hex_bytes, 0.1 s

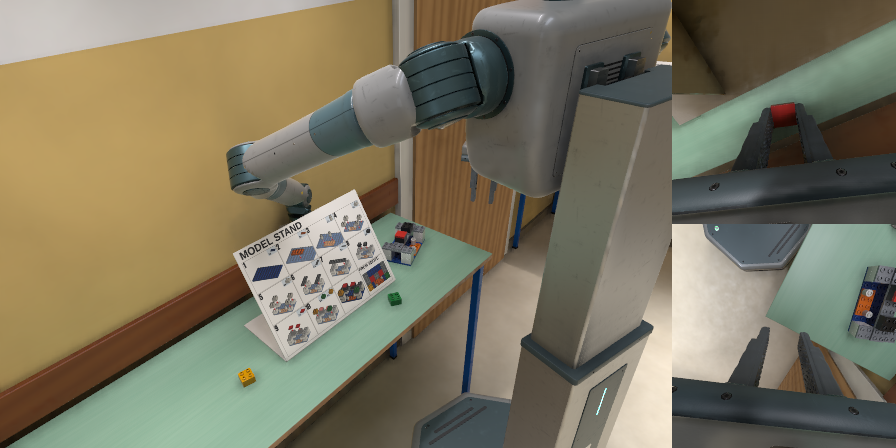R 379 644 1151, 0 100 0, -90 0 44, 39. L -159 834 1121, 0 100 0, -89 0 -45, 31. Base. Camera 853, -4 52 85, 100 8 0

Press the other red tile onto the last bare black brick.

800800800800800800B237C57577F7800800800D67800800800
